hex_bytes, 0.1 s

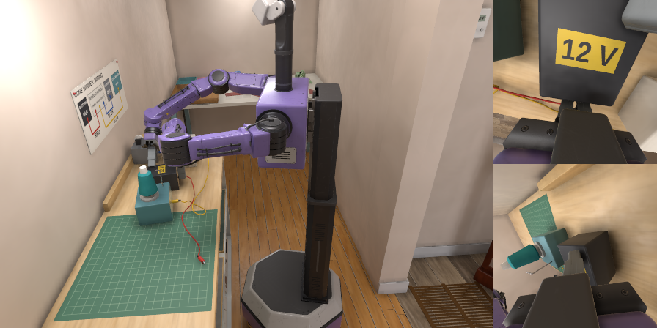R -431 668 1198, 1 70 -71, -2 71 70, 0. L -311 722 1192, 0 100 0, -19 0 98, 10. Base. Camera 770, -3 50 87, 100 5 0

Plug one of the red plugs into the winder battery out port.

800800800800800800FEC800800800800800800ACF800800800
